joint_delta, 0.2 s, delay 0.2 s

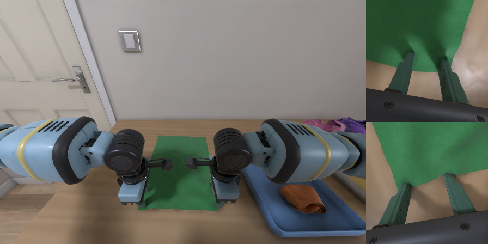R joints 129 33 -94 117 88 -86 -6, 456 -106 775, 4 0 -100, 100 0 4, 49. L joints 136 35 -102 119 91 -80 -7, 451 124 774, 4 0 -100, -100 0 -4, 35. Torso joints 254. Base. Head 0 32. Camera 249 0 1176, 85 0 -53, 0 -100 0

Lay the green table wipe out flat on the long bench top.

R506505506521504494516509 L505506503518499496511507 B500500500
